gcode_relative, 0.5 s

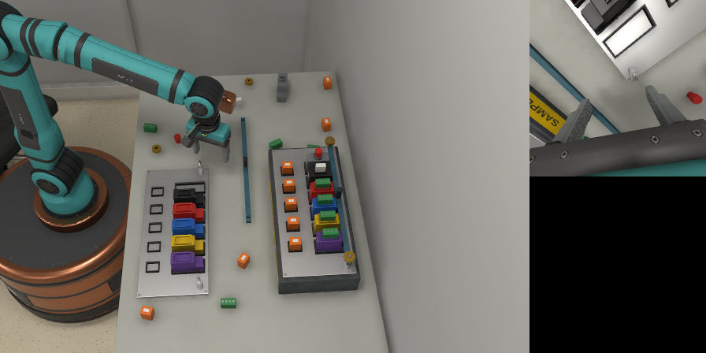R 575 -242 97, 0 -1 -100, -86 52 -1, 80. Camera 549 -1245 1338, 10 58 -81, 98 -17 0

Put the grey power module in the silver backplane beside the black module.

G91 G1 X72.7 Y82.4 Z0.8 A0.1 B0.2 C-20.1 S80.1
